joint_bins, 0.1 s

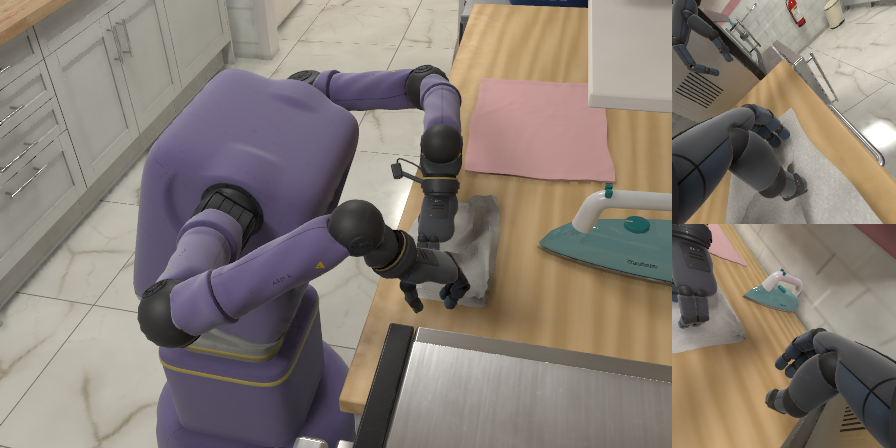R joints -13 106 60 96 113 -75 -6, 549 -410 1025, 6 4 -100, 88 48 7, 28, tips 17 18 106, 26 62 107, 7 62 107. L joints 123 -8 -86 72 103 -59 -2, 509 -196 917, 2 0 -100, -12 99 0, 51, tips 17 -7 106, 26 -74 106, 7 -74 106. Torso joints 129. Camera 656 -1144 1730, -25 76 -61, 96 27 -6

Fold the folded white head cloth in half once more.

128 128 128 128 128 128 128 88 128 128 128 128 128 128 128 128 128 128 128 128 129 128 128 128 161 128 128 128 128 128 128 128 128 128 128
